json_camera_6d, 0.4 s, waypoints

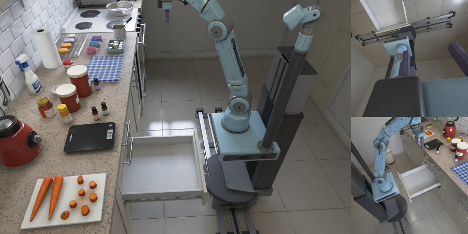R -40 -474 1211, 0 74 67, -6 -67 74, 72. Base. Camera 1763, 0 -74 -67
{"arm": {"position": [-0.040, -0.474, 1.211], "rotation": [-0.998, 0.039, -0.039, -0.055, -0.671, 0.740], "gripper": 0.072}, "base": [0.000, 0.000, 0.000]}

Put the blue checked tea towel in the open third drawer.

{"arm": {"position": [-0.040, -0.476, 1.213], "rotation": [-0.999, 0.039, -0.039, -0.055, -0.669, 0.741], "gripper": 0.072}, "base": [0.000, -0.075, 0.000]}
